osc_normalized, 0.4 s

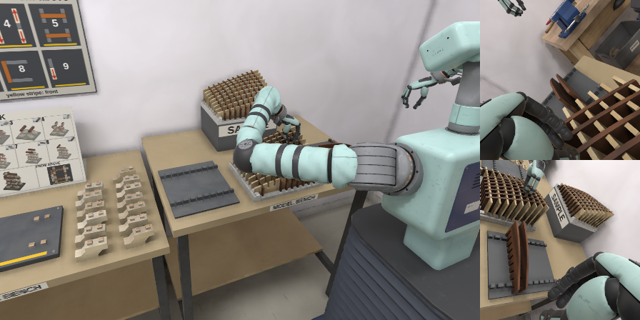R 394 -290 269, -1 0 -100, 77 64 0, 13, tips 13 26 105, 18 52 106, 3 52 106. L 515 146 137, 1 -8 -100, 2 100 -8, 12, tips 13 -27 104, 18 -51 105, 3 -52 105. Base. Camera -328 748 658, 77 -36 -52, -40 -92 4

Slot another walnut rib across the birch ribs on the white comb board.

[0.000, 0.000, 0.000, 0.000, 0.000, 0.000, 0.67, 0.000, 0.000, 0.000, 0.000, 0.000, 0.000, 0.000, 0.000, 0.000, 0.000, -0.046, 0.126, 0.008, -0.007, 0.080, 0.72, 0.000, 0.000, 0.000, 0.000, 0.000, 0.000, 0.000, 0.000, 0.000, 0.000, 0.000, 0.000]
